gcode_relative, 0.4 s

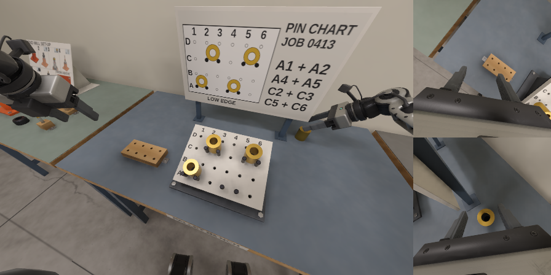R 606 -361 84, 38 57 -72, 83 -56 0, 68. L 388 380 219, 43 8 -90, 18 -98 0, 68. Base. Head 6 44. Camera 122 9 434, 71 7 -70, 10 -99 0

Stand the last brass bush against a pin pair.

T1 G91 G1 X1.5 Y-3.8 Z-23.9 A-4.1 B2.6 C-0.1 S68.4
